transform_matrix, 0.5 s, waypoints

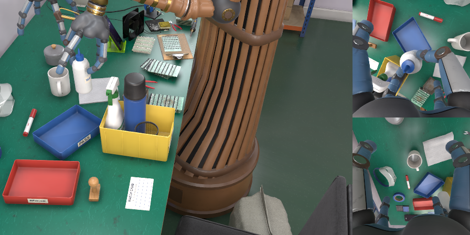R 635 -240 295, 2 0 -100, 0 100 0, 195, tips 0 -110 179, 109 0 179, 0 109 179, -109 0 179. L 646 14 270, 40 7 -92, 42 -90 12, 47, tips 0 30 179, 115 0 177, -1 -36 180, -116 0 177. Camera 1136 1098 1096, -48 -57 -67, -79 60 6
right matrix: -1.000 -0.002 0.025 0.635 -0.002 1.000 -0.004 -0.240 -0.025 -0.004 -1.000 0.295; gripper: 0.195; thumb: 0.000 -0.110 0.179; index: 0.109 0.000 0.179; middle: 0.000 0.109 0.179; ring: -0.109 0.000 0.179
left matrix: 0.814 0.424 0.396 0.646 0.436 -0.898 0.066 0.014 0.384 0.119 -0.916 0.270; gripper: 0.047; thumb: 0.000 0.030 0.179; index: 0.115 0.000 0.177; middle: -0.001 -0.036 0.180; ring: -0.116 0.000 0.177

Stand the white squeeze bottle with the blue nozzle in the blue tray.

right matrix: -1.000 -0.002 0.024 0.635 -0.002 1.000 -0.004 -0.240 -0.024 -0.004 -1.000 0.295
left matrix: 0.816 0.420 0.398 0.756 0.427 -0.901 0.074 0.023 0.390 0.109 -0.914 0.229; gripper: 0.032; thumb: 0.000 0.022 0.176; middle: 0.000 -0.022 0.174
